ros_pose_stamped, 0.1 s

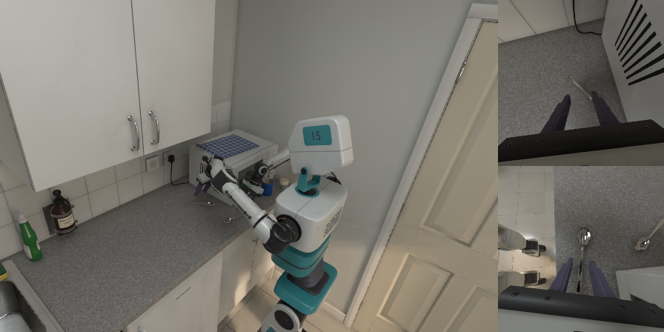R 446 -81 50, 10 41 -91, 97 -23 1, 40. L 670 14 105, 42 0 -91, -6 -100 -3, 52. Camera -302 992 1031, 50 -73 -47, -79 -60 10
right_pose: {position: {x: 0.4464, y: -0.0807, z: 0.0500}, orientation: {x: -0.765, y: -0.607, z: -0.171, w: 0.132}}
right_gripper: {position: 0.0396}
left_pose: {position: {x: 0.6697, y: 0.0143, z: 0.1049}, orientation: {x: -0.976, y: 0.034, z: -0.213, w: 0.006}}
left_gripper: {position: 0.0519}

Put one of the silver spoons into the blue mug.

right_pose: {position: {x: 0.4463, y: -0.0806, z: 0.0503}, orientation: {x: -0.765, y: -0.607, z: -0.171, w: 0.133}}
left_pose: {position: {x: 0.6863, y: 0.0062, z: 0.0748}, orientation: {x: -0.975, y: -0.023, z: -0.219, w: 0.008}}
